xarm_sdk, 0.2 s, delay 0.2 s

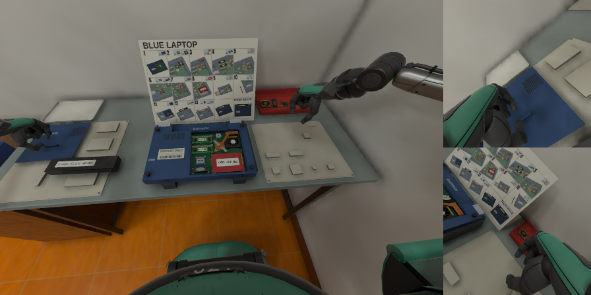R 506 -307 104, 1 1 -100, 94 33 1, 21, tips 14 22 124, 15 72 125, 7 44 74, -10 40 66, -22 39 59. L 537 570 13, -1 -1 -100, -100 1 1, 9, tips 17 -30 107, 18 -64 108, 6 -44 75, -10 -41 66, -21 -39 60. Base. Head -6 46. Camera 137 -8 453, 59 -7 -80, -10 -100 1
right.set_servo_cartesian([505.5, -306.8, 104.1, 179.4, -0.1, 109.3])
right.set_gripper_position(188)
right.move_thumb(14.5, 21.5, 124.3)
right.move_index(15.1, 71.9, 125.1)
right.move_middle(6.6, 43.5, 73.9)
right.move_ring(-9.8, 40.5, 65.8)
right.move_little(-21.7, 39.2, 59.0)
left.set_servo_cartesian([537.5, 570.3, 13.1, 179.7, -0.6, -90.6])
left.set_gripper_position(81)
left.move_thumb(17.4, -29.9, 106.5)
left.move_index(17.8, -64.4, 108.1)
left.move_middle(6.1, -43.8, 74.5)
left.move_ring(-10.1, -40.6, 65.6)
left.move_little(-21.5, -38.9, 59.7)
base.move(0.0, 0.0, 0.0)
head.move(-5.7, 45.7)

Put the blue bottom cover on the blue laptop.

right.set_servo_cartesian([505.6, -306.8, 103.9, 179.4, -0.1, 109.3])
right.set_gripper_position(190)
right.move_thumb(14.7, 22.3, 123.9)
right.move_index(15.0, 71.9, 125.9)
right.move_middle(5.7, 43.9, 74.6)
right.move_ring(-9.9, 39.9, 65.3)
right.move_little(-21.4, 39.2, 58.6)
left.set_servo_cartesian([537.0, 571.7, -15.2, 179.7, -0.6, -88.7])
left.set_gripper_position(80)
left.move_thumb(17.4, -30.1, 106.9)
left.move_index(17.4, -64.4, 108.4)
left.move_middle(6.0, -43.9, 74.7)
left.move_ring(-10.1, -40.6, 65.7)
left.move_little(-21.2, -38.9, 59.7)
base.move(0.1, 0.1, 0.0)
